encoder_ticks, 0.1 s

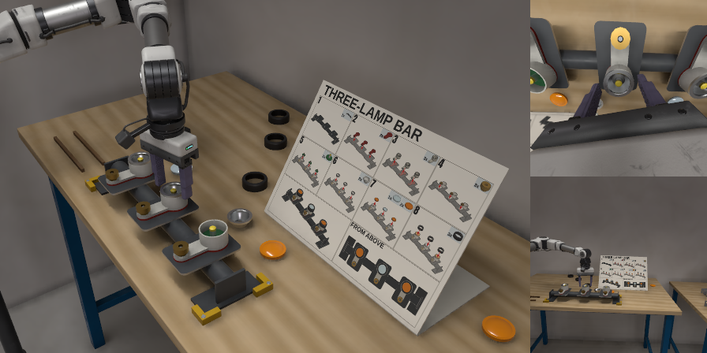R joints 7 100 96 109 82 82 51, 470 -414 102, 0 0 -100, -25 97 0, 65. Torso joints 683. Base. Camera 73 -1262 711, 50 68 -54, 80 -59 -1
2124,3188,3135,3290,2980,2976,2625,65,683,0,0,2048

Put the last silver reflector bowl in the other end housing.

2124,3196,3124,3282,2967,2985,2632,65,683,0,0,2048
